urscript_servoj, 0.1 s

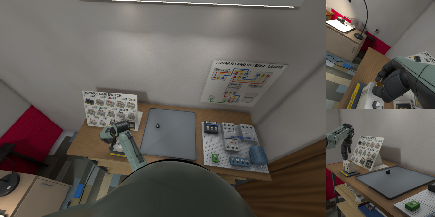R joints -44 8 95 22 -73 -37, 393 429 110, 0 1 -100, 16 99 1, 16, tips 26 39 148, 31 72 150, 8 76 150, -13 51 67. Torso joints 843. Base. Camera 102 16 952, 60 13 -79, 21 -98 0
servoj([-0.7690, 0.1414, 1.6635, 0.3874, -1.2776, -0.6476])
rq_move(220)
set_thumb([0.026, 0.039, 0.148])
set_index([0.031, 0.072, 0.150])
set_middle([0.008, 0.076, 0.150])
set_ring([-0.013, 0.051, 0.067])
set_torso([0.843])
set_base([0.000, 0.000, 0.0000])

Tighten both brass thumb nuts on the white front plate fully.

servoj([-0.7671, 0.1416, 1.6632, 0.3859, -1.2781, -0.6491])
rq_move(208)
set_thumb([0.026, 0.035, 0.148])
set_index([0.031, 0.076, 0.150])
set_middle([0.008, 0.081, 0.150])
set_ring([-0.013, 0.051, 0.068])
set_base([0.000, 0.000, 0.0001])
